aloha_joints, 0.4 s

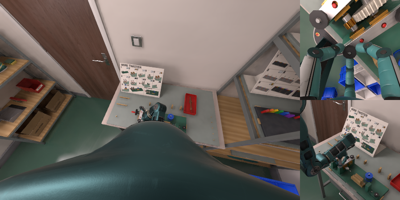R joints 8 -2 105 41 -114 82, 345 31 125, 0 1 -100, 24 -97 -1, 27, tips 0 -22 153, 20 11 153, -19 11 153. Torso joints 841. Base. Camera 97 4 919, 50 3 -87, 7 -100 0
[0.138, -0.036, 1.826, 0.715, -1.983, 1.425, 0.19, 0.000, -0.022, 0.153, 0.020, 0.011, 0.153, -0.019, 0.011, 0.153, 0.841, 0.000, 0.000, 0.000]

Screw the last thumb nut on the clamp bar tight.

[0.147, -0.072, 1.866, 0.716, -1.883, 1.551, 0.05, 0.000, 0.000, 0.141, -0.006, -0.003, 0.137, 0.007, -0.004, 0.136, 0.841, 0.000, 0.000, 0.000]
